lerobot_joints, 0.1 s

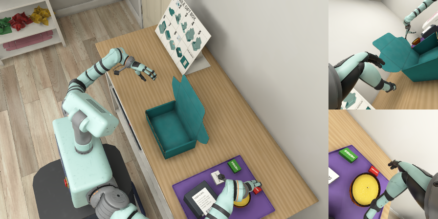R joints 63 75 -38 92 90 -81 55, 613 -363 962, 0 0 -100, 100 -1 0, 81, tips 13 -31 89, 18 110 89, 3 110 91. L joints 11 55 27 113 130 -73 -19, 465 328 1013, 41 -49 -77, -49 59 -64, 60, tips 12 -3 104, 18 -76 105, 3 -76 105. Torso joints 192. Base. Camera 142 -561 2202, 23 49 -84, 91 -41 1
{"right_j1.pos": 62.8, "right_j2.pos": 74.6, "right_j3.pos": -38.4, "right_j4.pos": 91.9, "right_j5.pos": 90.0, "right_j6.pos": -80.8, "right_j7.pos": 55.3, "right_grip.pos": 100, "right_thumb_x.pos": 12.6, "right_thumb_y.pos": -31.1, "right_thumb_z.pos": 89.2, "right_index_x.pos": 18.2, "right_index_y.pos": 110.5, "right_index_z.pos": 89.5, "right_middle_x.pos": 3.2, "right_middle_y.pos": 110.5, "right_middle_z.pos": 91.0, "left_j1.pos": 10.9, "left_j2.pos": 54.7, "left_j3.pos": 27.3, "left_j4.pos": 113.3, "left_j5.pos": 129.6, "left_j6.pos": -72.8, "left_j7.pos": -18.6, "left_grip.pos": 74, "left_thumb_x.pos": 12.4, "left_thumb_y.pos": -3.3, "left_thumb_z.pos": 104.4, "left_index_x.pos": 18.0, "left_index_y.pos": -75.6, "left_index_z.pos": 105.3, "left_middle_x.pos": 3.0, "left_middle_y.pos": -75.6, "left_middle_z.pos": 105.3, "t1.pos": 192.4, "forward.pos": 0.0, "left.pos": 0.0, "turn_left.pos": 0.0}

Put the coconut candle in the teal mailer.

{"right_j1.pos": 57.9, "right_j2.pos": 72.8, "right_j3.pos": -39.1, "right_j4.pos": 92.4, "right_j5.pos": 84.0, "right_j6.pos": -75.2, "right_j7.pos": 55.0, "right_grip.pos": 100, "right_thumb_x.pos": 12.8, "right_thumb_y.pos": -30.9, "right_thumb_z.pos": 88.7, "right_index_x.pos": 18.1, "right_index_y.pos": 110.5, "right_index_z.pos": 89.4, "right_middle_x.pos": 3.3, "right_middle_y.pos": 110.7, "right_middle_z.pos": 90.9, "left_j1.pos": 10.9, "left_j2.pos": 54.7, "left_j3.pos": 27.3, "left_j4.pos": 113.4, "left_j5.pos": 129.5, "left_j6.pos": -72.8, "left_j7.pos": -18.6, "left_grip.pos": 75, "left_thumb_x.pos": 12.5, "left_thumb_y.pos": -3.0, "left_thumb_z.pos": 104.4, "left_index_x.pos": 18.0, "left_index_y.pos": -75.8, "left_index_z.pos": 105.3, "left_middle_x.pos": 3.1, "left_middle_y.pos": -75.8, "left_middle_z.pos": 105.4, "t1.pos": 192.3, "forward.pos": 0.0, "left.pos": -0.1, "turn_left.pos": 0.0}
